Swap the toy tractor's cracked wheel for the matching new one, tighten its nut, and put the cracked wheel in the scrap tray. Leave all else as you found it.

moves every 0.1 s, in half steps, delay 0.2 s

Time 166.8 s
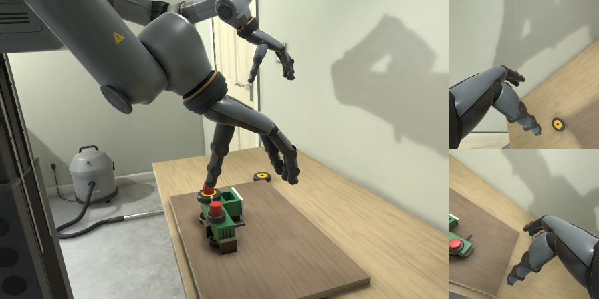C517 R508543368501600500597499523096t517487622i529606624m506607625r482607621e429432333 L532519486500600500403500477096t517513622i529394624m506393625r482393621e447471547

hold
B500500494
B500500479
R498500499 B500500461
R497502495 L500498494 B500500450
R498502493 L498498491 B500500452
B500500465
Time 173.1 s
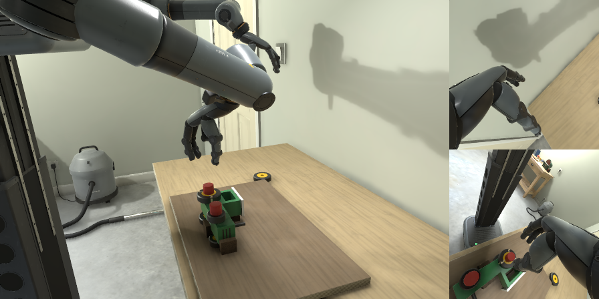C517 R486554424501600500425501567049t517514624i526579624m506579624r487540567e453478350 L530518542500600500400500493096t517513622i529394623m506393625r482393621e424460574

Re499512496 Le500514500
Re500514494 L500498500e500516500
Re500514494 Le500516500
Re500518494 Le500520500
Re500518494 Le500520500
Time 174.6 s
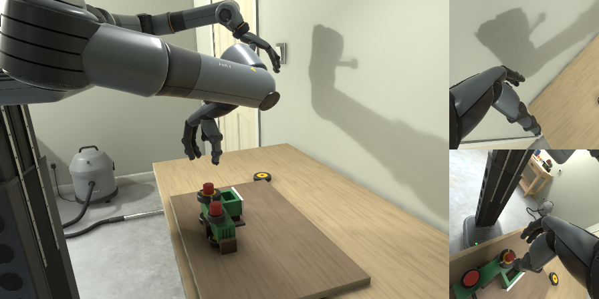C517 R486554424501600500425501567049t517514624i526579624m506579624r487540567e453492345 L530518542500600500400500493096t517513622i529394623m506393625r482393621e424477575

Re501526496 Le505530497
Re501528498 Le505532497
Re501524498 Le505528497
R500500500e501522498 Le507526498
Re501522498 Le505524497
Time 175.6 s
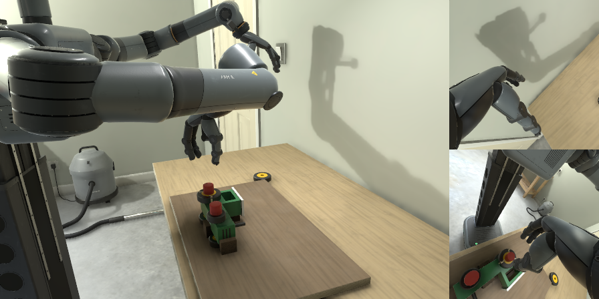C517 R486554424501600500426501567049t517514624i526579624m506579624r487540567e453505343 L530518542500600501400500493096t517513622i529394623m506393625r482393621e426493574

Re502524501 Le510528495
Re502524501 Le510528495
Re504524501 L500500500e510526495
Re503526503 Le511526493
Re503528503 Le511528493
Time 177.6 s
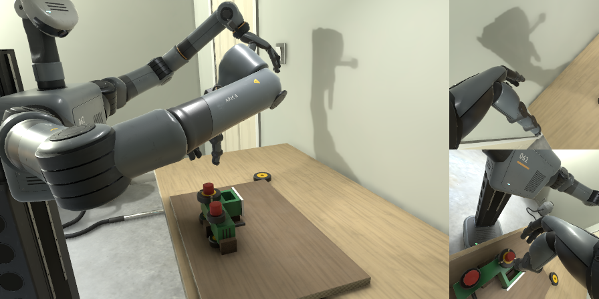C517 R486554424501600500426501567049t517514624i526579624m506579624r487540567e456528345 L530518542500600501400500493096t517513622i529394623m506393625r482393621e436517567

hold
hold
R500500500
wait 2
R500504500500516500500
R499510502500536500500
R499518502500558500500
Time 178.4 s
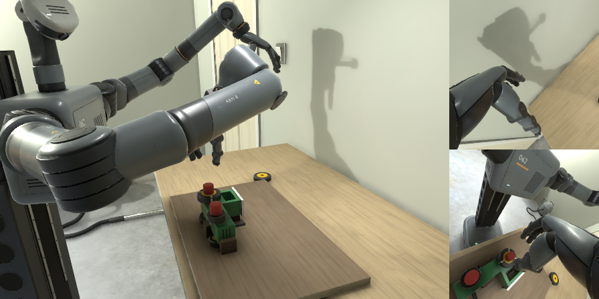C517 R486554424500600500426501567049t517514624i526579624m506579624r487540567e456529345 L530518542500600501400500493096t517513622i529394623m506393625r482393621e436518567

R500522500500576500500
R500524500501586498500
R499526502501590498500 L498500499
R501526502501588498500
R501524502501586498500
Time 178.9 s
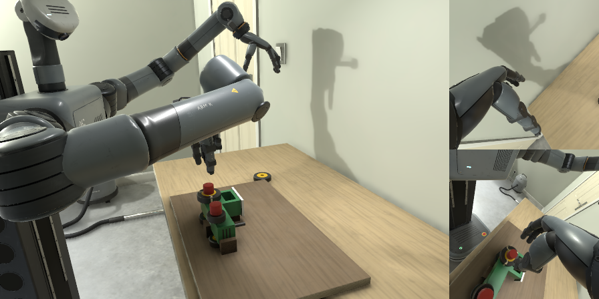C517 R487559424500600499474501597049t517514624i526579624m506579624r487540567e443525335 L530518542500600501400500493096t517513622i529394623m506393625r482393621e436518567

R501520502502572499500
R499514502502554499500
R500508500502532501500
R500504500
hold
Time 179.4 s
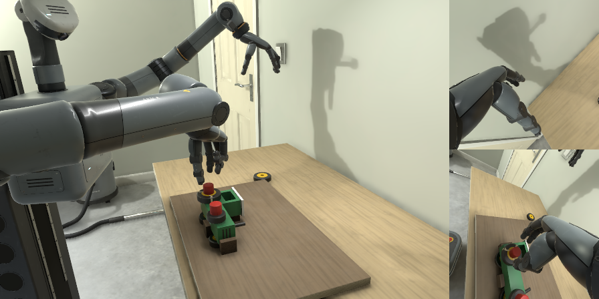C517 R487564424501600499543500590049t517514624i526579624m506579624r487540567e428517330 L530518542500600501400500493096t517513622i529394623m506393625r482393621e436518567

hold
hold
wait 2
R501500498
hold
hold
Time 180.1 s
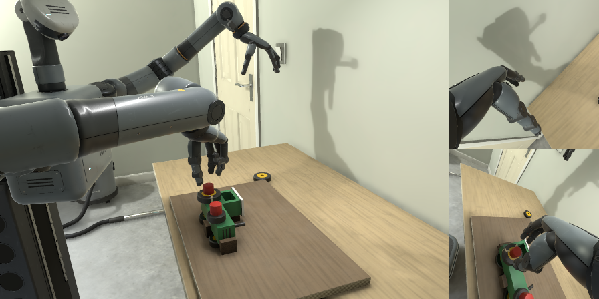C517 R487565424500600500547500588049t517514624i526579624m506579624r487540567e427517330 L530518542500600501400500493096t517513622i529394623m506393625r482393621e436518567

R498514499t500502500i500499500m500499500
R498526499t500507500i499493500m500494500
R498530499t500512500i499488500m500488500
R500526500t500512500i499488500m500488500
R500520500t500511500i499489500m500488500
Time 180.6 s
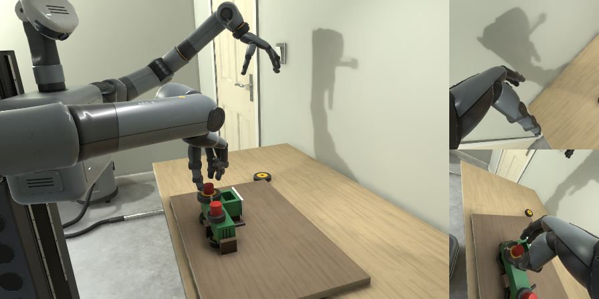C517 R487569424500600500547500588041t517518624i526575624m506576624r487540567e427517330 L530518542500600501400500493096t517513622i529394623m506393625r482393621e436518567

R500514500t500510500i500495500m500493500
Rt500503500i500501500m500495500
Rt501503498i500497499m500498499
R500502500498498499500t502513495i499491498m500494497r500500497
R500502500498496499500t502521492i499487496m500490495
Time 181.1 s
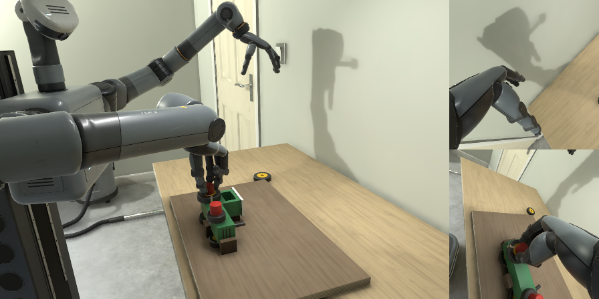C517 R487572424500600500547500588020t517528624i525566625m506564625r487540567e428518330 L530518542500600501400500493096t517513622i529394623m506393625r482393621e436518567

R500500500500488500500r500500497
R501500498500474500500t502521493i499488496m500490496r500500497
R500500500500450500500t502521493r500500497
R500500500500426500500t502522493i499487496r500500497
R500500500499406502500r500500497
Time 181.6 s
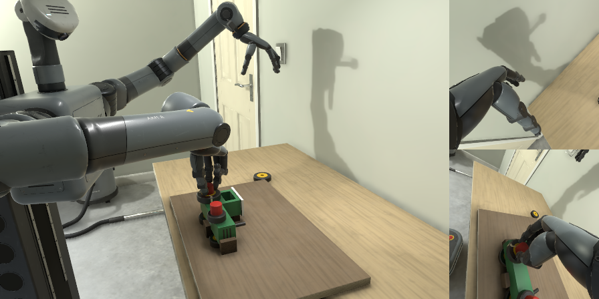C517 R487573424501600499533501594016t517530623i525564624m506562624r487540562e429520330 L530518542500600501400500493096t517513622i529394623m506393625r482393621e436518567

R498500499499394502500t501523492i499485495
R498500499500390500500t500520493i499486495m500493497r500501497
R498500499500388500500t500516495i499488496m500495498
R499500498500388500500t502519494i499487496m500493497
R499500498498390499500t503521492i499486495m500491496r500501499e573506570
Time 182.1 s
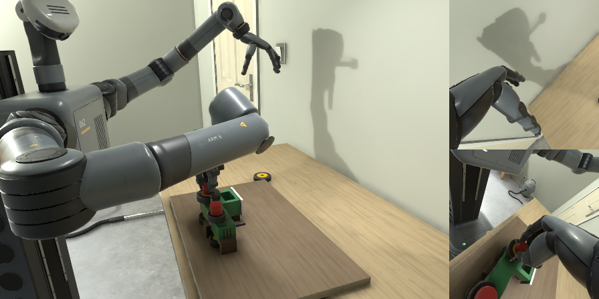C517 R487573424501600500445500583015t516531623i525564625m506561624r487541558e447533338 L530518542500600501400500493096t517513622i529394623m506393625r482393621e436518567

R499500498498390499500t504522492i499485495m500490496r500502499e565482569
R499500498498390499500e552454565 Le500498500
R499502498498390499500e541428560
R501502498498390499500e529408558
R501500496500390500500e515400555
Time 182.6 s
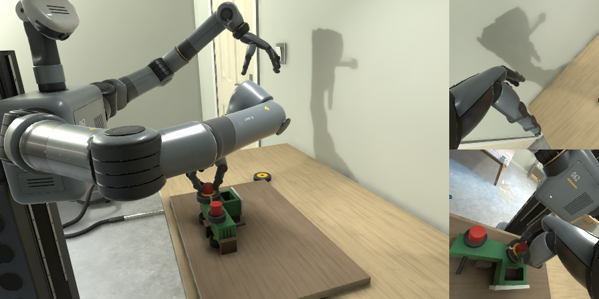C517 R487573425500600500400500494015t516531623i525564624m506561624r486543556e465532356 L530519542500600501400500493096t517513622i529394623m506393625r482393621e436517567

R501500496500390500500e502402549
R501502496500390500500e489398543
R501502496501390498500e474396538
R501502496501388498500e466408523
R501502496500388500500e467442499
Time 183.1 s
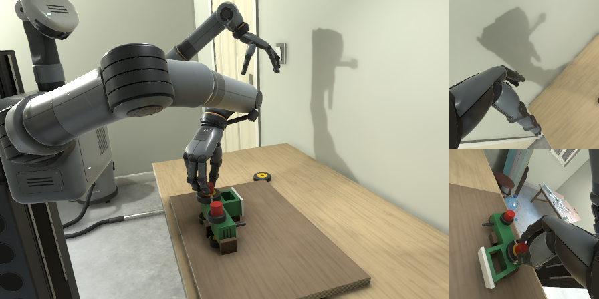C517 R487572425500600499455500411015t516530623i525563624m506561624r486543556e469506370 L530518542500600501400500493096t517513622i529394623m506393625r482393621e436517567

R501502496501390502500t505524492m500492497
R503502497502390501500e462482453 L503500497499500502500
R502502499502390501500
R501502498502388501500
R501502498502388501500
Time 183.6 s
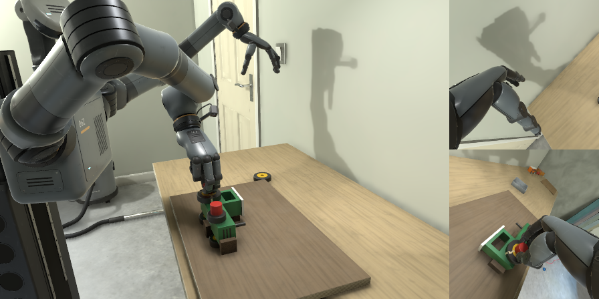C517 R487572424500600499554499416015t517529623i525563624m506559623r486543556e459491368 L530518542499600500400499493096t517513622i529394623m506393625r482393621e436517567

R500502500502388501500
R498502499502392501500
R498502501504394501500
R498502501504402501500
R498502501504410501500
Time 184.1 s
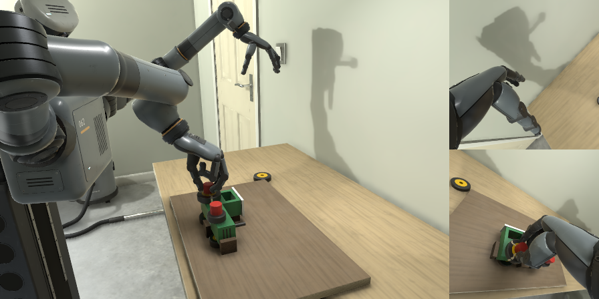C517 R487572424500600498600500503015t518530623i525564624m506559624r486543556e440496344 L530518542499600500400499493096t517513622i529394623m506393625r482393621e436517567

R498502501504430499500 L499500502
R499502502504462499500
L500500500
hold
hold
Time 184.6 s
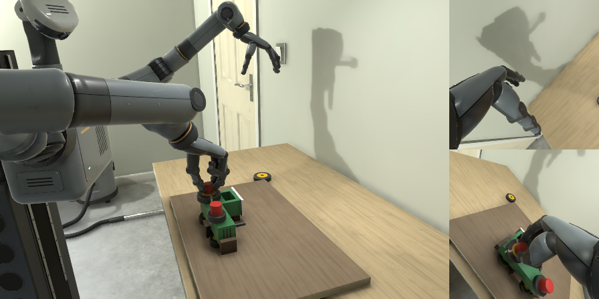C517 R487572424501600499580500559015t518530623i525564624m506560624r486543556e426505333 L530518542499600500400499493096t517513622i529394623m506393625r482393621e436517567

Rt501515495i499491497m500496498
R498500501502502501500t500503500i500498500m500499500
Rt500499500i500501500m500501500
R499500502502506501500t500499500i500501500m500501500
R498500501502518501500t500498500i500502500m500502500
R498500501502534501500t500498500i500502500m500502500
R498500501500558500500t500494500i501506500m500509500r500499503e531474522
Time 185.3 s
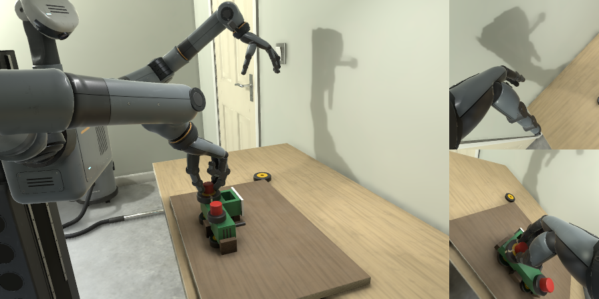C517 R487572424501600499583500556019t517528623i525566625m506562624r486543556e426505333 L530518542499600500400499493096t517513622i529394623m506393625r482393621e436517567

R499500502500578500500t500495500m500510500r500499505
R501498502500592500500i500502500m500507500r500499505
R501498502498602499500m500502500r500499505e593452580
R502500501498608499500r500499505
R502498501499612498500r500499504
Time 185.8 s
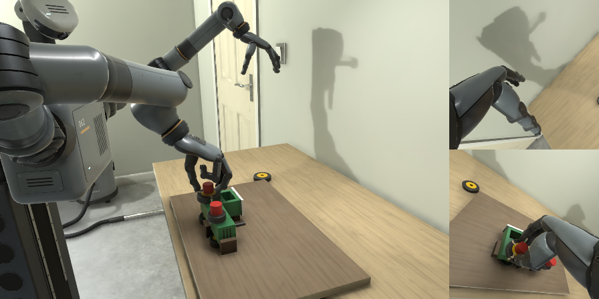C517 R487572424499600500600501493033t517523623i526571625m506572624r487542561e437498341 L530518542499600500400499493096t517513622i529394623m506393625r482393621e436517567

R499498502498612499500r500499503e577482598
R498500501498612501500
R499502502498610499500
R499502502500610500500e534502560
R498502499499612502500e522498546
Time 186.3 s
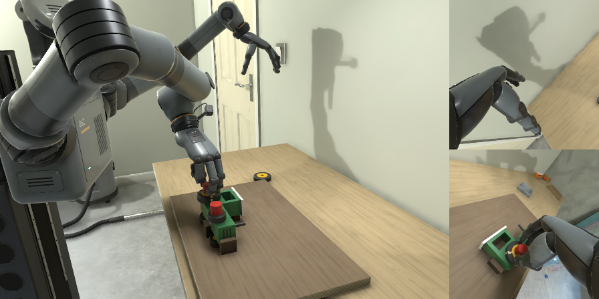C517 R487572424501600500545499410032t517522623i526571625m506572624r487540567e458492365 L530518542499600500400499493096t517513622i529394623m506393625r482393621e436517567

R498498499500612500500
R500500500500610500500
R500502500502610501500e509524490
R500502500502610501500
R500500500502610501500
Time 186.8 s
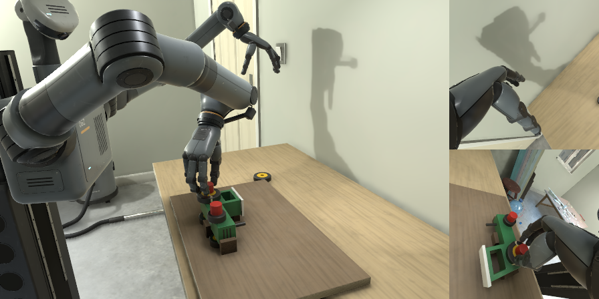C517 R487572424501600499445500417032t517522623i526571625m506572624r487540567e465495374 L530518542499600500400499493096t517513622i529394623m506393625r482393621e436517567

R500500500502610501500e484514454
R501500498502610501500
R500500500502612499500
R498500499502612499500
R498500499502610501500
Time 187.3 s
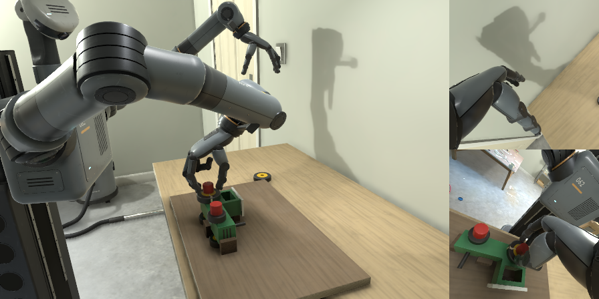C517 R487572424501600499400501505032t517522623i526571625m506572624r487540567e463499364 L530518542499600500400499493096t517513622i529394623m506393625r482393621e436517567

R498500499502610501500
R500500500501612498500
R500498500501612496500
R499498502503610497500 L498500499
R498498501502608499500
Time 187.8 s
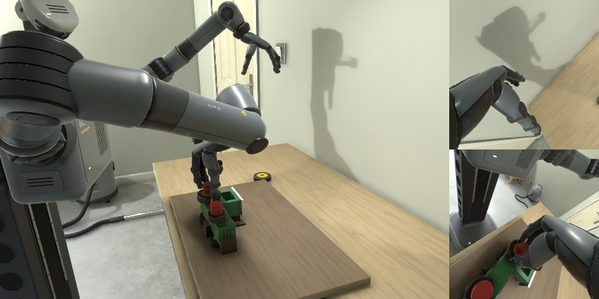C517 R487572424500600498455502589032t517522623i526571625m506572624r487540567e447501345 L530518542499600500400499493096t517513622i529394623m506393625r482393621e436517567

R499498502502598499500
R499498502501584496500
R499498502501560498500
R499498502502530499500
hold
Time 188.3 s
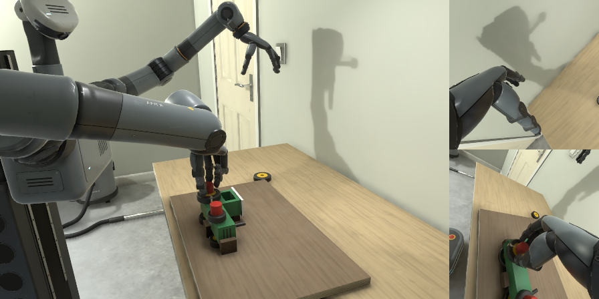C517 R487572424501600499541501591032t517522623i526571625m506572624r487540567e428503335 L530518542499600500400499493096t517513622i529394623m506393625r482393621e436517567

hold
Rt500502500i500497500m500499500
R500500500499498502500t500508500i499492500m500493500
Rt500512500i499489500m500489501
R500500500500496500500i499494500m500490500
R500500500500492500500t500498500i500499500m500495500
